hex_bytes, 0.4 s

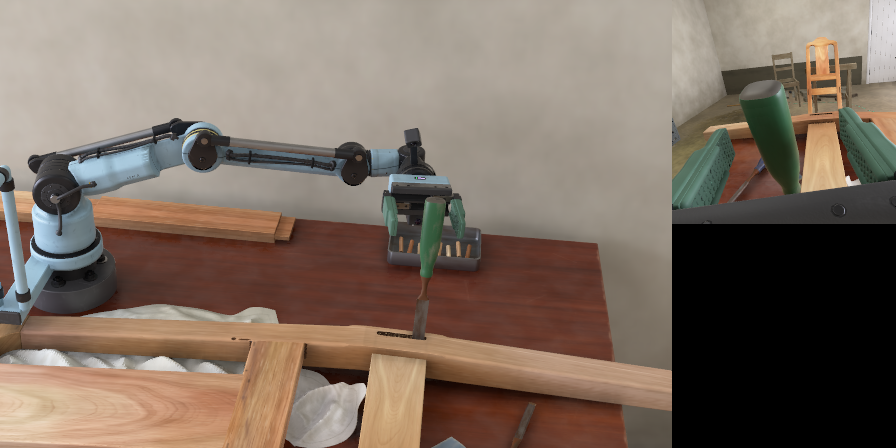R 159 898 1451, 5 -3 -100, -100 -6 -5, 92. Camera 1947, 1 53 85, 100 -2 0

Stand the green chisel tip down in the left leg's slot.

87E7F95ED80080080004C
